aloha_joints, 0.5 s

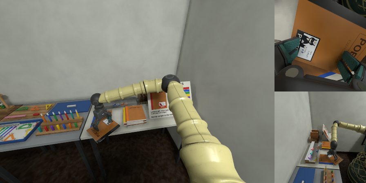R joints 103 34 70 102 -82 -76 -142, 742 -79 22, 1 -1 -100, -45 89 -1, 112. Torso joints 491. Base. Head -29 28. Camera 129 -45 608, 77 -43 -47, -48 -88 0
[1.800, 0.594, 1.218, 1.779, -1.434, -1.321, -2.474, 1.00, 0.491, 0.000, 0.000, 0.000, -0.505, 0.490]

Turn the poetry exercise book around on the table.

[1.887, 0.533, 1.207, 1.818, -1.422, -1.401, -2.037, 0.87, 0.489, 0.000, 0.000, 0.000, -0.505, 0.490]
